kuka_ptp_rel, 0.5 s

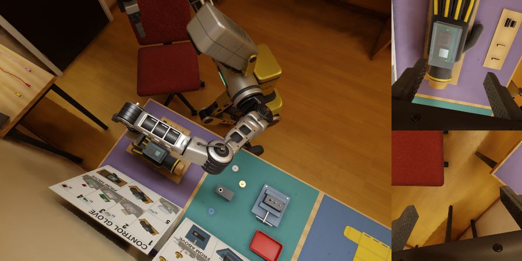R joints -16 143 45 78 -41 112 -153, 371 -281 1130, 0 0 -100, 0 100 0, 110. L joints 124 29 -101 76 -63 103 -3, 478 156 998, 1 0 -100, -78 -63 0, 76. Torso joints 231. Base. Camera 336 496 1778, -5 -36 -93, -94 32 -8

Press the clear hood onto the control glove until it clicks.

L: PTP_REL {A1 0.20, A2 -0.01, A3 0.23, A4 1.18, A5 0.36, A6 -0.22, A7 1.22}
